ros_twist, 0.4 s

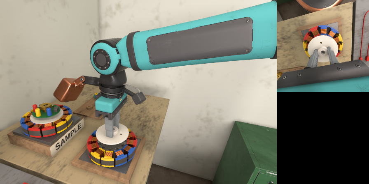R 487 66 95, 0 0 -100, -30 96 0, 31. Base. Camera 215 364 408, 49 -77 -42, -83 -56 6

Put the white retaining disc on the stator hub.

twist: {linear: {x: 0.001, y: 0.000, z: -0.020}, angular: {x: 0.00, y: 0.00, z: 0.00}}
gripper: {position: 0.000}
cmd_vel: {linear: {x: 0.000, y: 0.000}, angular: {z: 0.000}}
